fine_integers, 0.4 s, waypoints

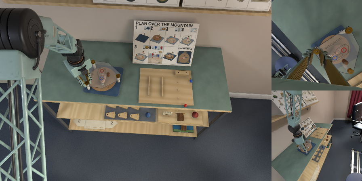R 825 47 917, 1 0 -100, 68 -73 1, 25. Base. Camera 219 -289 2021, 46 2 -89, 6 -100 1
82527,4672,91692,29182,11537,87,2495,0,0,0

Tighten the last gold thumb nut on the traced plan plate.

82627,4678,91592,31333,1481,-12,1921,1,20,-1
